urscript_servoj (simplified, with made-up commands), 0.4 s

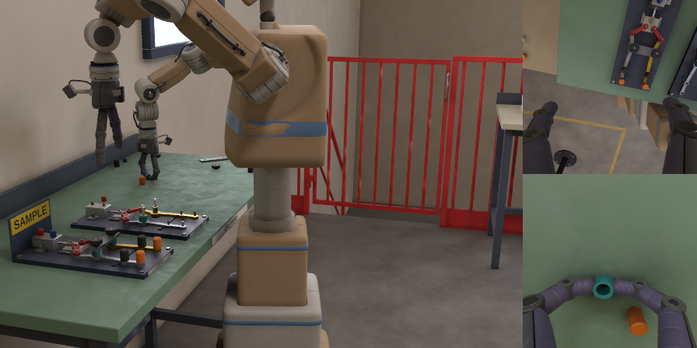R joints 86 46 -124 65 -54 12 -13, 418 -464 860, 0 0 -100, -61 80 0, 17, tips 0 -24 130, 0 10 131. L joints 142 42 -127 118 -74 33 -112, 338 314 1152, 0 0 -100, 0 -100 0, 126, tips 0 75 146, 0 -74 147. Torso joints 592. Base. Camera -13 1616 1472, 3 -96 -27, -100 -3 0
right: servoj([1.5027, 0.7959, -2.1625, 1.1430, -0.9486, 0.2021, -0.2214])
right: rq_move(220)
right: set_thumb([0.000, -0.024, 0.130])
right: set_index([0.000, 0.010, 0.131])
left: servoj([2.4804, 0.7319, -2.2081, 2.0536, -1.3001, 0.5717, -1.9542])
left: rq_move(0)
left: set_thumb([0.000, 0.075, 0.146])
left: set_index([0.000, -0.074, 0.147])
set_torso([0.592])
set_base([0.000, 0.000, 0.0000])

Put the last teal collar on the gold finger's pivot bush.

right: servoj([1.5870, 0.8395, -2.1337, 1.2818, -1.0320, 0.1563, -0.1622])
right: rq_move(250)
right: set_thumb([0.000, -0.021, 0.129])
right: set_index([0.000, 0.007, 0.129])
left: servoj([2.4810, 0.7326, -2.2080, 2.0548, -1.3003, 0.5716, -1.9537])
set_base([0.000, 0.000, 0.0003])
